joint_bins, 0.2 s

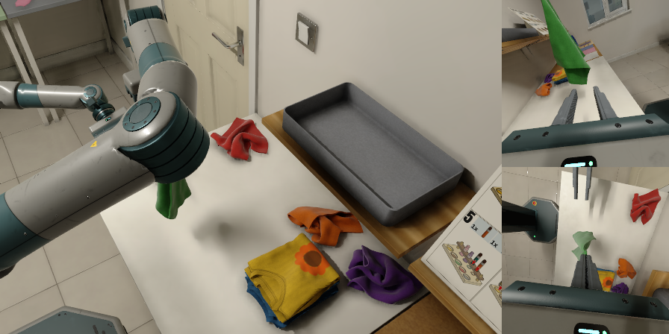R joints 119 21 -102 101 -65 84 -15, 554 -45 430, 2 0 -100, 100 1 2, 2. L joints 21 54 -38 107 123 -52 90, 507 159 176, 8 -95 -30, -98 -2 -22, 40. Torso joints 781. Base. Camera 300 -798 1115, 37 58 -73, 84 -54 0

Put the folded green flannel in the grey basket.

127 128 128 127 128 128 128 0 119 125 133 129 136 139 130 81 128 128 128 128
